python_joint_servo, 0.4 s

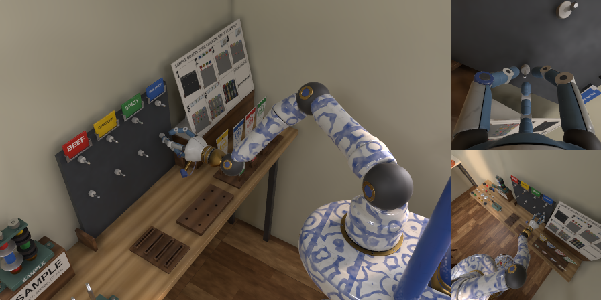R joints 41 79 45 97 -21 -62 -37, 764 -62 186, 100 -4 -1, 1 0 100, 25, tips 0 -22 146, 17 10 146, -18 10 146. Torso joints 594. Base. Camera 38 791 1088, 39 -65 -65, -86 -51 0
arm.servo_j([0.713, 1.371, 0.786, 1.693, -0.374, -1.087, -0.647])
arm.gripper.move(0.025)
arm.move_thumb(0.000, -0.022, 0.146)
arm.move_index(0.017, 0.010, 0.146)
arm.move_middle(-0.018, 0.010, 0.146)
torso.move(0.594)
base.move(0.000, 0.000, 0.000)

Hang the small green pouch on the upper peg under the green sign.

arm.servo_j([0.743, 1.351, 0.777, 1.781, -0.381, -1.144, -0.655])
arm.gripper.move(0.026)
arm.move_thumb(0.000, -0.022, 0.147)
arm.move_index(0.018, 0.010, 0.147)
arm.move_middle(-0.018, 0.011, 0.146)
